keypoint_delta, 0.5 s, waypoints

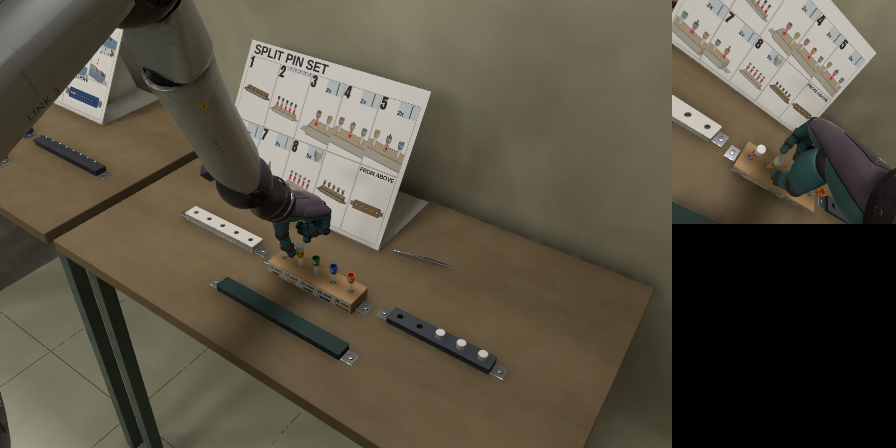R -61 650 791, 4 100 5, 59 -6 81, 14, tips 15 27 124, 16 68 125, 6 44 72, -10 40 64, -21 40 57. Base. Camera 725, 0 61 79, 100 0 0

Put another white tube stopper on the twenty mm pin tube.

R572476451507499508494500491t501510499i501492499m500500501r500500500l500499501 B500500500
